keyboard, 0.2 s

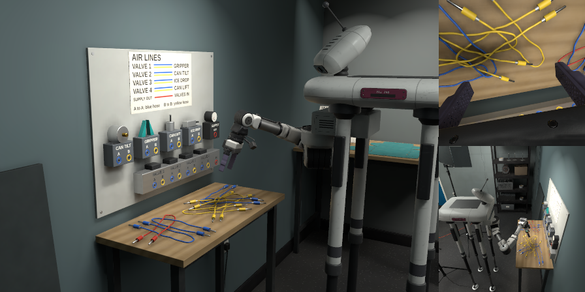R 29 444 1807, -33 94 -4, -31 -15 -94, 110. Base. Camera 1491, 0 19 98, 100 0 0

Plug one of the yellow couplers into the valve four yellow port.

> d18 r2 w11 e4 l7
